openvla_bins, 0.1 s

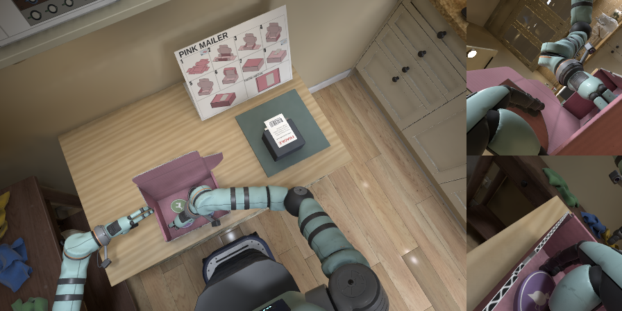R -171 240 1029, -1 28 96, -89 44 -14, 66, tips 13 0 105, 18 75 107, 3 83 105. L -298 207 942, 51 -13 85, -64 60 48, 81, tips 12 10 103, 18 -89 104, 4 -90 105. Base. Camera 1940, 0 -27 -96

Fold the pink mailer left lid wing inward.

128 128 128 128 128 128 163 128 128 128 128 128 128 128 128 128 130 127 128 128 128 128 254 128 128 128 128 128 128 128 128 128 128 128 128
